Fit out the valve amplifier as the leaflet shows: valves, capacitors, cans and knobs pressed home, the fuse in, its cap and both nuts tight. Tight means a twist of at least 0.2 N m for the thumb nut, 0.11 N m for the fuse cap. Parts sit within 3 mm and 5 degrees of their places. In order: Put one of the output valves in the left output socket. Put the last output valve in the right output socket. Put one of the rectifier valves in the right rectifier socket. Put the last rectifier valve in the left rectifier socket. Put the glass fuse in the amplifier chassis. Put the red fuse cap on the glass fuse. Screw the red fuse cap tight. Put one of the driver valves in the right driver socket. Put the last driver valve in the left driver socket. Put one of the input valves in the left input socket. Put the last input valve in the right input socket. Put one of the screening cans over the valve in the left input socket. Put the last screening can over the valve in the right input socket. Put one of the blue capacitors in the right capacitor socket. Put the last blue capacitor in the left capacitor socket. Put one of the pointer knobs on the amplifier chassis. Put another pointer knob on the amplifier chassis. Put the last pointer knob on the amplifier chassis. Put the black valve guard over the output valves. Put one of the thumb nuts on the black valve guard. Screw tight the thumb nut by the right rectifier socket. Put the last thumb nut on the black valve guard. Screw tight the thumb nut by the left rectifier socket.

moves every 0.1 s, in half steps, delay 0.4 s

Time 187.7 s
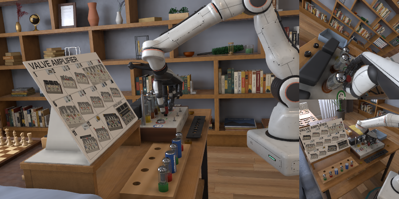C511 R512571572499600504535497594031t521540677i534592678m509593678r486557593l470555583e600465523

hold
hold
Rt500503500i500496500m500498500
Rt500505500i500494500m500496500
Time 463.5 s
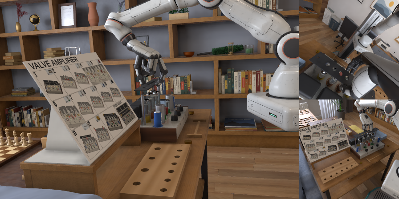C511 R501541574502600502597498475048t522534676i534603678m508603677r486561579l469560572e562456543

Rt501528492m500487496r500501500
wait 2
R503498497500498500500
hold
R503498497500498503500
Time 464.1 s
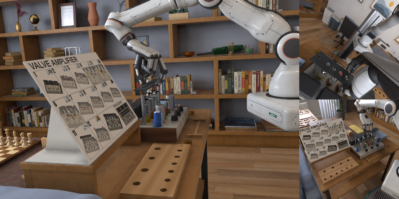C511 R501540574502600501597498475048t523534676i534603678m509603677r486561579l469560572e562456543

R503498500500498503500
hold
hold
hold
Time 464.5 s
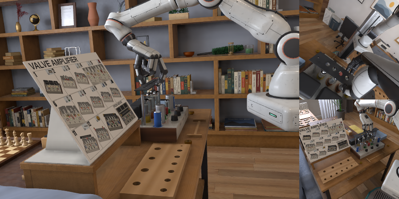C511 R501541573502600501597498476048t522534676i534603678m509603677r486561579l469560572e562456543

hold
R504498498
R504500498
R503500500
hold
R501500499
hold
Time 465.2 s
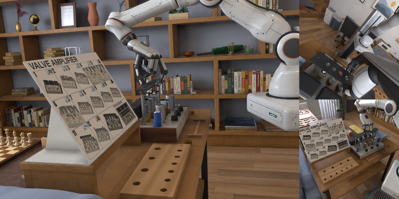C511 R501541574501600501597499477048t522534676i534603678m509603677r486561579l469560572e563455542

R501500499
R503500500
hold
hold
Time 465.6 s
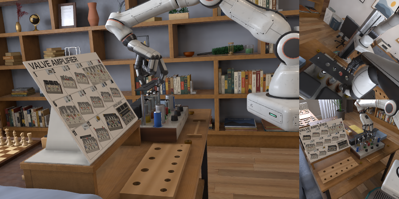C511 R501541574501600501597499477048t522534676i534603678m509603677r486561579l469560572e563455542

hold
hold
R501500499
R501502499t500528492
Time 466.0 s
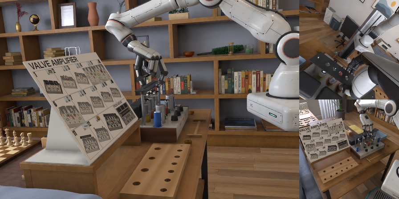C511 R501542574501600501597499477048t522534676i534603678m509603677r486561579l469560572e562456542

R501504499
R504502498501500501500
R504502498
R503504500
R497506500t502510498i499486498m500488497
R496506502i499486498m500488497
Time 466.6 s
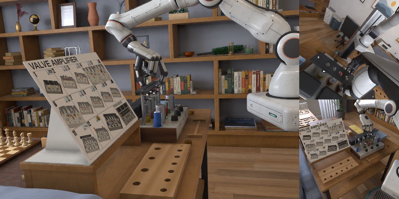C511 R501543573501600501597499477048t522534676i534603678m509603677r486561579l469560572e562456542

Rt501504500
R496508502i498485497m499487496
Rt501505499
hold
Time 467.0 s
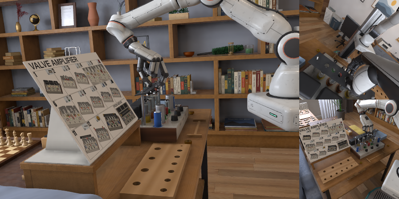C511 R502544573501600502597500476016t522561669i533598677m509598676r486561579l469560572e563455542

hold
R496500502t501502500i499487497m500489497r500500501l501499501
R496488502t500491503i499492498m500493498r500499502l501498505
R494480500t499472507i500504500m500504501r500498507l501497509
R496476502t498467506i500509500m500509501r500497508l501498507
R499474501t499477503i500509500m500510501l500499504
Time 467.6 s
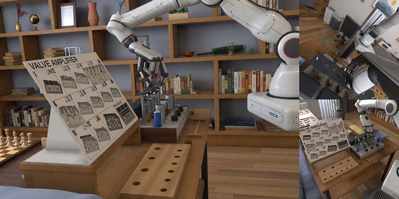C511 R502543573501600502597500476015t522561670i533597678m509597677r486561579l469560572e563455542

R503474500m500506500r500500503l500500502
R504474498i500501500r500500503l500500502
R503476500m500499500r500500503l501500502
R501486499r500500503l501500502
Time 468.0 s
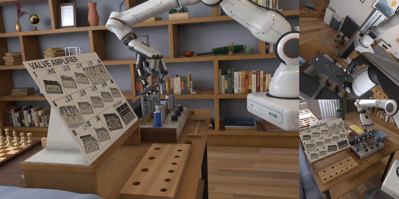C511 R501540573501600502597500477041t522538676i533601678m509600678r486559586l469556580e563454542

Rr500500503
Rr500499502l500499502
R503498500l500499501
R506498503t500501500
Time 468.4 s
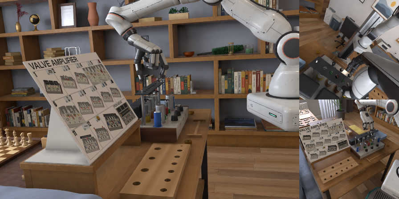C511 R501535573500600502597500477057t521528677i533606678m509606678r486558591l469556582e564453542

R516498515500498500500i500499500m500499500
R533500530501494499500t500502500i500498500m500498500
R552500547501490499500t500503500i500499500
R564500561500488500500t501509499i500496500m500496499r500501497l500501497
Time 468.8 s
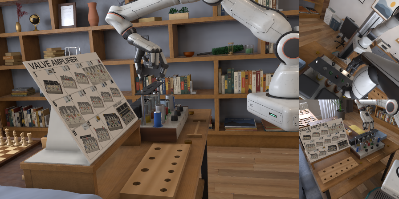C511 R501534573501600502597500477056t521528677i533605678m509605678r486557594l470555585e564453542

R568498568501488499500t500501500i501500500m500499500r500500501l501500500
R568498568501488496500t500507499i500496500m500496499r500500499l501500499
R568500568501488496500t499499500i500498500m500499500r500500502l500500502
R570502566501488499500t500502500m500499500r500500501l500500501
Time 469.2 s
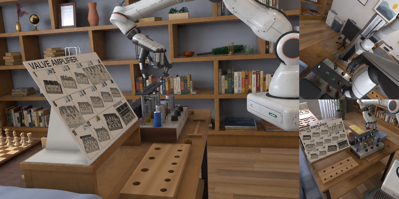C511 R508535580501600503598499481053t521530677i533604678m509603678r486557594l470555585e568449543

R570504566501486499500t501510498i499495499m500495499r500500498l500500498
R570508566501486496500t500502500i500496500m500496500r500499500l501500500
R567520563503484494500t500503500i500498500m500498500r500500499
R562532559503482497500t499496502m500500501r500500502l500500502
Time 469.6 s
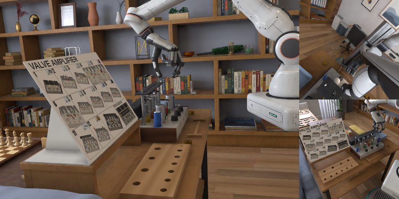C511 R522535595501600502600499490043t521536676i534600678m509600677r486557593l470556584e577443546

R558548555503480497500t500499500r500500501
R549562547503478500500t500506498i500496499m500496499r500501498l500500497
R539574538503478500500t500501500i500501500m500499500r500501500l500500499
R530580530503478500500t500497501i500500501r500500501l500500501
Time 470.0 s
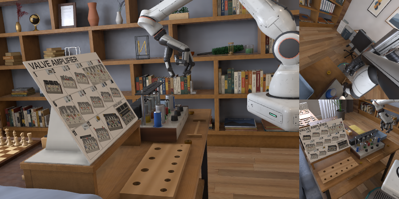C511 R537538610502600502600498502036t522540676i533597678m509596677r486557593l470556584e584439549

R524584522503482500500l500500502
R519586518503486500500
R512580511503490500500
R506568503
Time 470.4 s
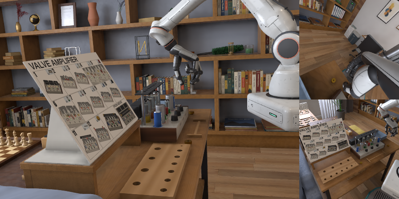C511 R547552621502600503598497518031t522542675i533595677m509594677r486558592l470556583e587439552

R501552499
R500536497
R501518499
R501504499
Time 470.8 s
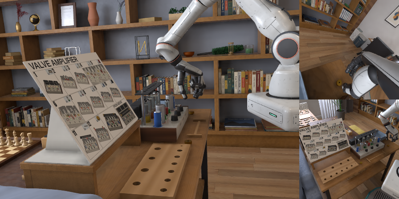C511 R551570625502600504596497529037t522537677i533596678m509595678r486557594l470556585e583443557

hold
hold
hold
hold
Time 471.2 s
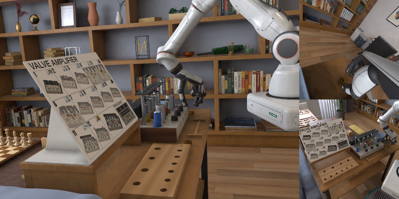C511 R551579625502600504596497529037t522537677i533596678m509595678r486557594l470556585e580447559

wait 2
R503504497
R503512497i500499500
R504520498
R503526500
R503528500
R501528499
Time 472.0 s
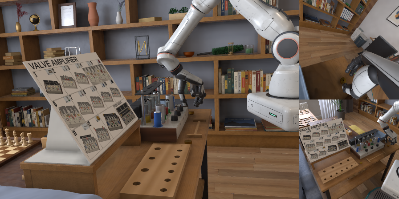C511 R551580625502600504596497529037t522537677i533596678m509595678r486557594l470556585e580447559

R501522499
R501512499
R501504499
hold
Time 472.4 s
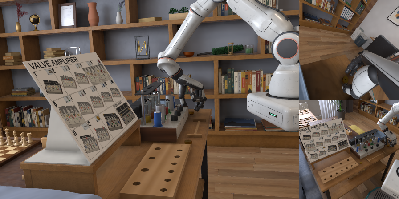C511 R551585625502600504596497529037t522537677i533595678m509595678r486557594l470556585e578450561

hold
Rt500503500i500496500m500498500
Rt500505500i500494500m500496500
Ri500494499m500495500
Rt500504500i500494499m500495500
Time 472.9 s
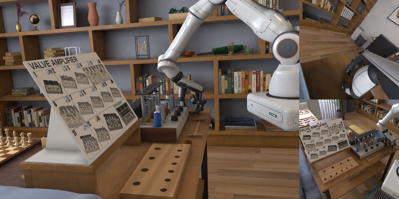C511 R551589625502600504596497529037t522537677i533595678m509595678r486557594l470556585e577452562

Rt500504500i500495500m500495500
Rt499504500m500495500
Rt499500500i500496500m500495500
Ri500501500m500495500
Rm500495500
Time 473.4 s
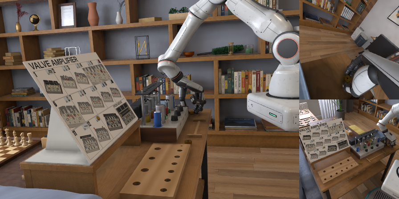C511 R551589625502600504596497529025t522542677i533588678m509590678r486557594l470556585e577452562

Rt501513497i499494498m500497498r500500498l500500498
Rt502522494i499489497m500494496r500500496l501500496
Rt501516496i499493498m500496497r500500496l501501496
Rt502516495i499492497m499493497r500500496l501501496
